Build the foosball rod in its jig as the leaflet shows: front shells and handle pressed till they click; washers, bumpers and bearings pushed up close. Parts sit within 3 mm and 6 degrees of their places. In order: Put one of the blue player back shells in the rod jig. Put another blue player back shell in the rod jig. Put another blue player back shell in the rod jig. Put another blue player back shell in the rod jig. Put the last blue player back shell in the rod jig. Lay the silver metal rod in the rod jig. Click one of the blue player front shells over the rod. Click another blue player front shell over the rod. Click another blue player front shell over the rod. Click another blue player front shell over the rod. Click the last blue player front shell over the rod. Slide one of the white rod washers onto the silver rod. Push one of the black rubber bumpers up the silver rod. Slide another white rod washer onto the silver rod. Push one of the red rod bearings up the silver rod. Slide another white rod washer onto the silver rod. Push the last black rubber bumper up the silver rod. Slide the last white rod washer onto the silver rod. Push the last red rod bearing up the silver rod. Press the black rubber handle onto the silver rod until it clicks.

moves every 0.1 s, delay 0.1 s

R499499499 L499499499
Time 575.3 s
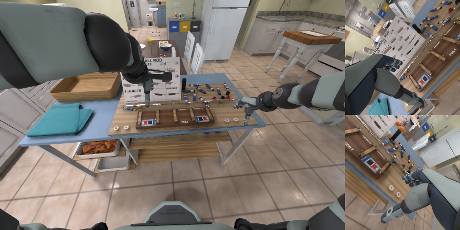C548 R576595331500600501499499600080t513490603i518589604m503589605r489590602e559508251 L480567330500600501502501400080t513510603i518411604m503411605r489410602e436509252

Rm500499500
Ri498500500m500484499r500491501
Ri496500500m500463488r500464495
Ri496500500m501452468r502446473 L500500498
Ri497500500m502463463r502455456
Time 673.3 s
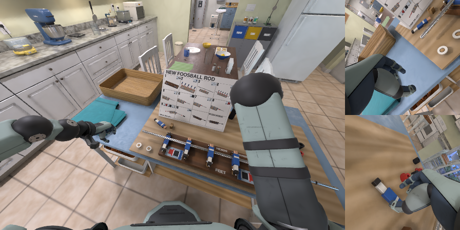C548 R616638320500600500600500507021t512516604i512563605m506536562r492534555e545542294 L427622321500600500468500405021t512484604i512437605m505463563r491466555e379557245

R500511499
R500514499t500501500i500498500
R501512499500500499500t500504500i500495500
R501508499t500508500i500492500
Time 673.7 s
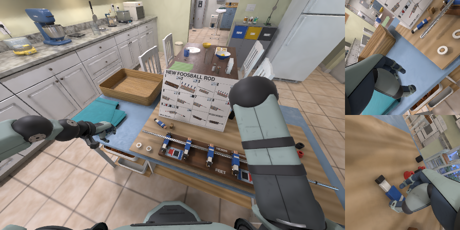C548 R616643320500600500600500507019t512517604i512561605m506536562r492534555e546545296 L427622321500600500468500405021t512484604i512437605m505463563r491466555e379557245

R500504500500500500500t501510500i501490500
R500502499t500510500i500495500
Rt500498500i500499500
R501501499t500504499i501492498r500500499
Rt501511496i502485495m500500498r500500497
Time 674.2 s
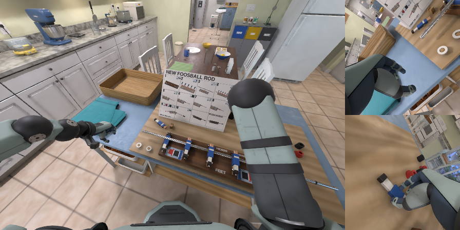C548 R616644320500600500600500507011t512522605i512557606m506536562r492534555e546546297 L427622321500600500468500405021t512484604i512437605m505463563r491466555e379557245

Rt502518494i503481493m500500497
Ri503483494
R500497499t502518494i503483494m500500497r500500498
R500492499r500500498
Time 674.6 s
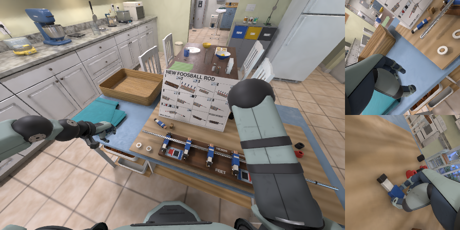C548 R616644320500600500600500507009t513523604i513554605m506536559r492534552e546546297 L427622321500600500468500405021t512484604i512437605m505463563r491466555e379557245

R497487499500496500500m500500497r500500498
R493484498500490500500
R485484497500481500500m500500497r500500498e493482488
R478486497500472501500e496478485
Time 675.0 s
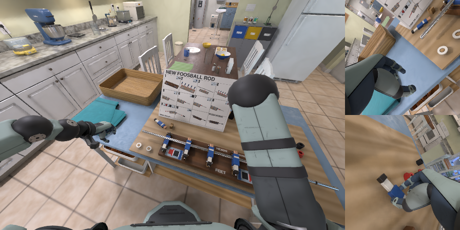C548 R613639320500600500599500517009t513523604i513554605m506536556r492534550e544542294 L427622321500600500468500405021t512484604i512437605m505463563r491466555e379557245

R472490497500465501500e506473482
R469492496500461501500m500501498r500501498e512473482
R468493496500459501500
R468493496500458501500
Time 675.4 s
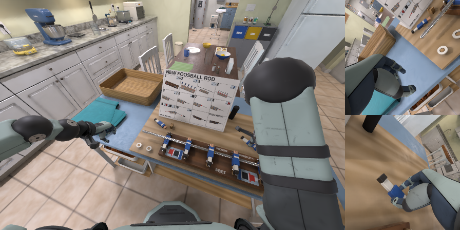C548 R601635319500600500577500564010t513523604i513554605m506537554r492534548e545532287 L427622321500600500468500405021t512484604i512437605m505463563r491466555e379557245

R468493496500459500500
R468493496500459501500r500501499e528485485
R468493496500459501500e529489487
R468493496500459501500e529491487
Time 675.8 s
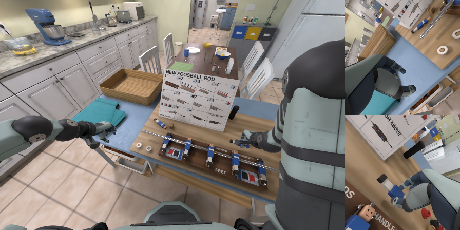C548 R587632318500600500527500596010t513523604i513554605m506537553r492535547e554524280 L427622321500600500468500405021t512484604i512437605m505463563r491466555e379557245

R468493496499458501500e527493489
R467493496499458501500e521496492
R467492496500458501500e514499495
R468493495500458501500e508501499
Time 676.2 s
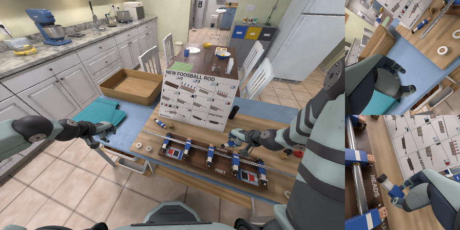C548 R571629316501600500460501592010t513523604i513554605m506537553r492536547e565520275 L427622321500600500468500405021t512484604i512437605m505463563r491466555e379557245

R468493496500459501500
R468493496500459501500
R467493495500459501500
R468493495500459501500
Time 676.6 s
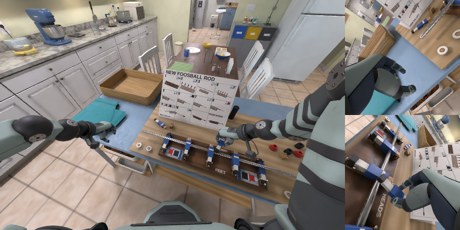C548 R559626315501600500419500558010t513523604i513554605m506537553r492536547e566521275 L427622321500600500468500405021t512484604i512437605m505463563r491466555e379557245

R470493496500462501500e493505507
R474494497500467501500
R480495497500475501500
R487497498500483500500
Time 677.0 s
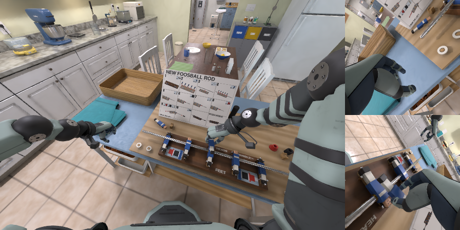C548 R545623313500600500400500506010t513523604i513554605m506537553r492536547e561523279 L427622321500600500468500405021t512484604i512437605m505463563r491466555e379557245

R494498498500492500500
hold
hold
hold
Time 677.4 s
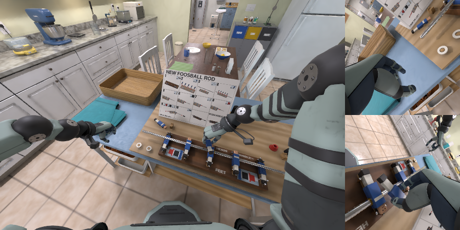C548 R544623313500600500400500498010t513523604i513554605m506537553r492536547e560523279 L427622321500600500468500405021t512484604i512437605m505463563r491466555e379557245

hold
hold
B500498497
B499492485
B498483468
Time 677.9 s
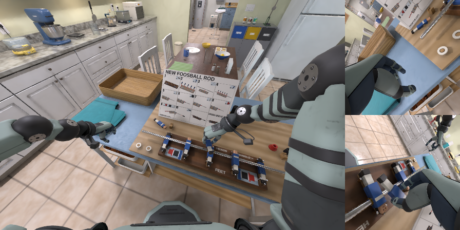C548 R544623313501600500400501499010t513523604i513554605m506537553r492536547e561523279 L428623321501600500468500405021t512484604i512437605m505463563r491466555e380557245

B496475452
B495469440
B494466433
B495465433
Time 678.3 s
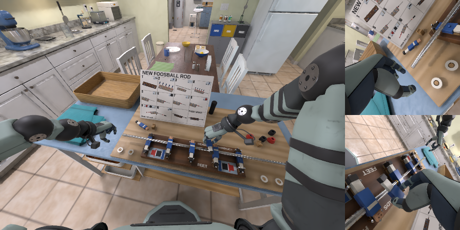C548 R544623313500600500400500499010t513523604i513554605m506537553r492536547e560523279 L428622321500600500467500405021t512484604i512437605m505463563r491466555e379556245

B495468439
B496473448
B497482463
B499491482
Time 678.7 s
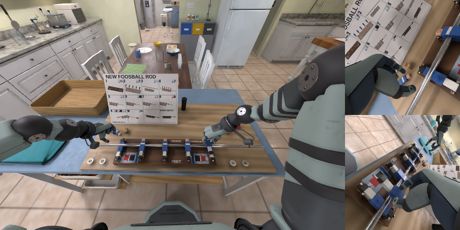C548 R543623313500600500400500499010t513523604i513554605m506537553r492536547e558523279 L427622321500600500468500405021t512484604i512437605m505463563r491466555e377557245

hold
hold
hold
R502500499
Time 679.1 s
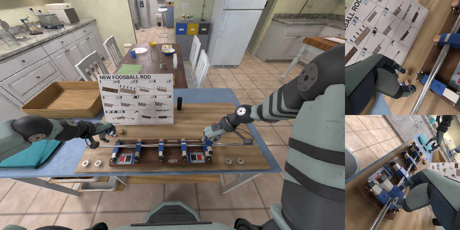C548 R544623313500600500400500499010t513523604i513554605m506537553r492536547e561523279 L428622321501600500468500405021t512484604i512437605m505463563r491466555e380557245

hold
hold
hold
hold
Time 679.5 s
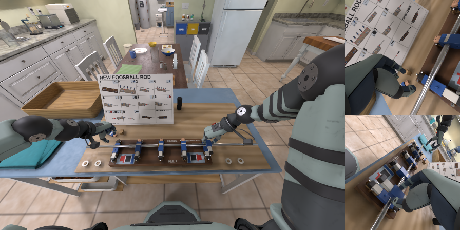C548 R544623313500600500400500499010t513523604i513554605m506537553r492536547e560523279 L427622321500600500468500405021t512484604i512437605m505463563r491466555e379557245

R500508497t503521493i503480492
R501515496t504528489i505473488
R501512497t504529488i505472487
Ri506472487
